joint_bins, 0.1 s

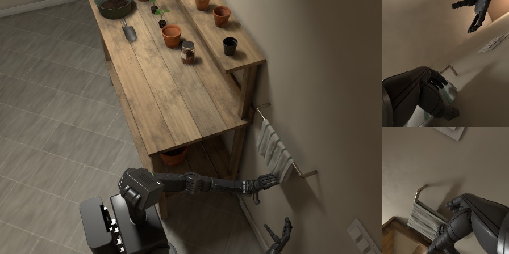R joints 38 55 -32 99 -30 20 -162, 588 -194 108, 9 96 26, 100 -9 0, 81, tips 13 -10 103, 18 89 104, 3 90 105, -11 90 102, -24 88 86. L joints 61 -3 -59 21 39 73 -17, 721 7 34, 88 -29 37, 44 24 -87, 53, tips 13 -7 105, 18 -71 105, 3 -72 106, -10 -73 102, -23 -74 92. Torso joints 567. Camera 22 -661 1623, 22 56 -80, 93 -36 0

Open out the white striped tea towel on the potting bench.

128 128 128 128 128 128 128 255 128 128 128 128 128 128 128 128 128 128 128 128 128 128 128 127 130 128 133 128 126 127 238 128 131 128 128 125 128 128 125 128 128 125 128 128 125 127 128
